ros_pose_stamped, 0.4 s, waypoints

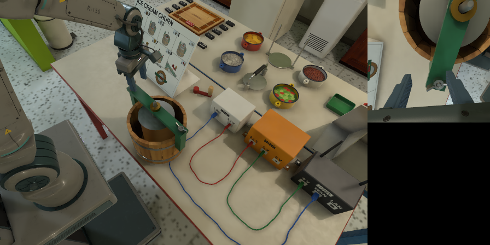R 426 109 252, 1 -1 -100, -90 -44 -1, 54. Base. Camera 220 -376 786, 36 41 -84, 79 -61 4
pose: {position: {x: 0.4257, y: 0.1087, z: 0.2516}, orientation: {x: 0.849, y: -0.529, z: 0.007, w: 0.000}}
gripper: {position: 0.0536}
base: {forward: 0.0000, left: 0.0000, turn_left: 0.000}

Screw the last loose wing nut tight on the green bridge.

pose: {position: {x: 0.4086, y: 0.1186, z: 0.2466}, orientation: {x: 0.849, y: -0.529, z: 0.006, w: 0.002}}
gripper: {position: 0.0539}
base: {forward: -0.0001, left: 0.0000, turn_left: 0.000}
